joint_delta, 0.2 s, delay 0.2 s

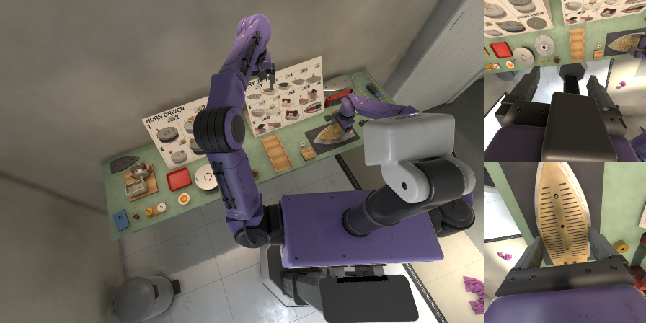R joints 84 24 60 59 83 71 -95, 603 -209 43, 0 -1 -100, 95 32 0, 85. L joints 152 12 21 76 10 -98 47, 550 205 468, 0 0 -100, 0 -100 0, 94. Torso joints 840. Base. Camera -46 222 1108, 43 6 -90, -4 -100 -9

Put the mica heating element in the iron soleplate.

R495496500495500496502490 L500501500500500500500500
